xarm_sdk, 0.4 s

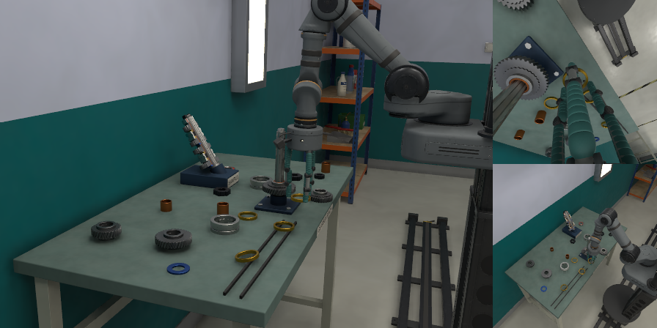R 423 122 76, 1 -1 -100, -100 -9 -1, 55. Base. Camera 115 1466 516, 33 -91 -25, -94 -34 2
arm.set_servo_cartesian([422.9, 122.4, 76.2, -179.3, -0.5, -84.9])
arm.set_gripper_position(368)
base.move(0.0, 0.0, 0.0)

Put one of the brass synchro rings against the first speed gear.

arm.set_servo_cartesian([431.2, 112.9, 169.2, -179.7, -0.2, -84.9])
arm.set_gripper_position(306)
